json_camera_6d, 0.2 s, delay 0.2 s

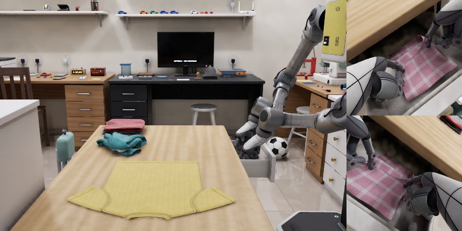R 359 176 1653, 19 96 19, -98 19 1, 0, tips 27 86 102, 31 119 131, 6 44 70, -10 41 63. L 368 210 1504, 33 88 34, 94 -27 -22, 0, tips 27 -85 102, 31 -118 131, 5 -44 70, -11 -41 63. Base. Camera 1222, 0 -97 -24
{"right": {"position": [0.359, 0.176, 1.653], "rotation": [0.024, 0.186, -0.982, -0.981, 0.194, 0.013], "gripper": 0.000, "thumb": [0.027, 0.086, 0.102], "index": [0.031, 0.119, 0.131], "middle": [0.006, 0.044, 0.070], "ring": [-0.010, 0.041, 0.063]}, "left": {"position": [0.368, 0.210, 1.504], "rotation": [0.103, -0.393, 0.914, 0.939, -0.266, -0.220], "gripper": 0.000, "thumb": [0.027, -0.085, 0.102], "index": [0.031, -0.118, 0.131], "middle": [0.005, -0.044, 0.070], "ring": [-0.011, -0.041, 0.063]}, "base": [0.000, 0.000, 0.000]}

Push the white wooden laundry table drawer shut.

{"right": {"position": [0.340, 0.183, 1.654], "rotation": [0.039, 0.174, -0.984, -0.995, 0.102, -0.021], "gripper": 0.000, "thumb": [0.027, 0.086, 0.102], "index": [0.031, 0.119, 0.131], "middle": [0.006, 0.043, 0.070], "ring": [-0.011, 0.041, 0.064]}, "left": {"position": [0.368, 0.209, 1.504], "rotation": [0.103, -0.393, 0.914, 0.939, -0.266, -0.220], "gripper": 0.000, "thumb": [0.028, -0.085, 0.102], "index": [0.031, -0.117, 0.131], "middle": [0.006, -0.043, 0.069], "ring": [-0.011, -0.040, 0.063]}, "base": [0.000, 0.000, 0.000]}
